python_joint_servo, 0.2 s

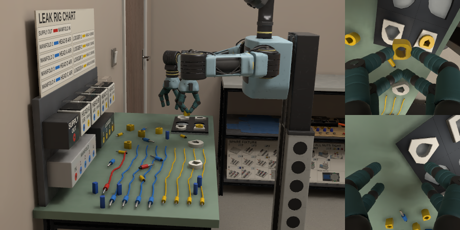R joints 62 43 -65 110 -106 102 95, 437 -154 82, -2 0 -100, -83 56 1, 62, tips 19 -39 131, 19 39 131, -19 39 131, -19 -39 131. L joints 90 25 -92 116 -91 89 -75, 357 26 104, 0 1 -100, -97 -25 0, 22, tips 19 19 131, 19 -19 131, -19 -6 126, -19 6 126. Torso joints 711. Base. Camera 307 1785 542, 6 -97 -25, -100 -7 2
right.servo_j([1.091, 0.746, -1.130, 1.925, -1.857, 1.788, 1.660])
right.gripper.move(0.062)
right.move_thumb(0.019, -0.039, 0.131)
right.move_index(0.019, 0.039, 0.131)
right.move_middle(-0.019, 0.039, 0.131)
right.move_ring(-0.019, -0.039, 0.131)
left.servo_j([1.563, 0.443, -1.607, 2.026, -1.592, 1.548, -1.302])
left.gripper.move(0.022)
left.move_thumb(0.019, 0.019, 0.131)
left.move_index(0.019, -0.019, 0.131)
left.move_middle(-0.019, -0.006, 0.126)
left.move_ring(-0.019, 0.006, 0.126)
torso.move(0.711)
base.move(0.000, 0.000, 0.000)

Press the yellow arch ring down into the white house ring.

right.servo_j([1.179, 0.568, -1.107, 1.528, -1.918, 1.783, 1.879])
right.move_index(0.019, 0.040, 0.131)
right.move_ring(-0.019, -0.040, 0.131)
left.servo_j([1.541, 0.174, -1.621, 1.891, -1.623, 1.530, -1.297])
left.gripper.move(0.007)
left.move_thumb(0.019, 0.006, 0.126)
left.move_index(0.018, 0.003, 0.122)
left.move_middle(-0.019, 0.000, 0.123)
left.move_ring(-0.019, 0.000, 0.123)
